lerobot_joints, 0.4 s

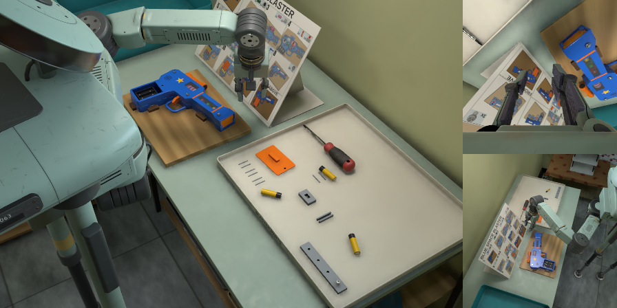R joints -71 109 78 115 85 93 86, 685 125 109, 19 22 -96, -75 67 0, 46. Torso joints 556. Base. Camera -41 -734 1004, 43 56 -71, 78 -62 -3
{"j1.pos": -71.4, "j2.pos": 109.2, "j3.pos": 78.3, "j4.pos": 115.3, "j5.pos": 84.5, "j6.pos": 93.3, "j7.pos": 86.3, "grip.pos": 38, "t1.pos": 556.0, "forward.pos": 0.0, "left.pos": 0.0, "turn_left.pos": 0.0}

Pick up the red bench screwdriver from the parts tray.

{"j1.pos": -50.1, "j2.pos": 115.6, "j3.pos": 85.7, "j4.pos": 111.2, "j5.pos": 85.1, "j6.pos": 97.4, "j7.pos": 58.2, "grip.pos": 38, "t1.pos": 555.3, "forward.pos": 0.0, "left.pos": 0.0, "turn_left.pos": 0.0}
